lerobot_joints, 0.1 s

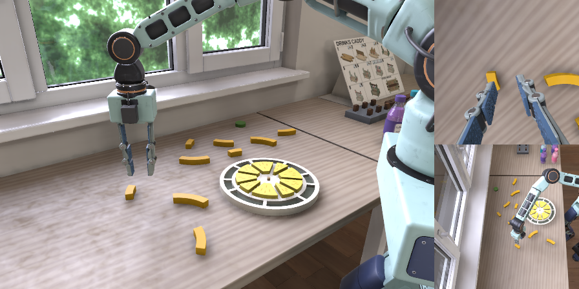R joints -138 -68 -125 80 -58 63 92, 607 -107 81, -1 0 -100, -93 -36 0, 36. Torso joints 353. Base. Camera 192 501 466, 31 -85 -42, -94 -34 0
{"j1.pos": -138.2, "j2.pos": -67.9, "j3.pos": -125.1, "j4.pos": 79.7, "j5.pos": -58.0, "j6.pos": 63.0, "j7.pos": 91.8, "grip.pos": 26, "t1.pos": 352.9, "forward.pos": 0.0, "left.pos": 0.0, "turn_left.pos": 0.0}

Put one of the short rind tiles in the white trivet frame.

{"j1.pos": -142.2, "j2.pos": -71.0, "j3.pos": -125.7, "j4.pos": 73.6, "j5.pos": -58.6, "j6.pos": 63.9, "j7.pos": 90.8, "grip.pos": 26, "t1.pos": 353.0, "forward.pos": 0.0, "left.pos": 0.0, "turn_left.pos": 0.0}
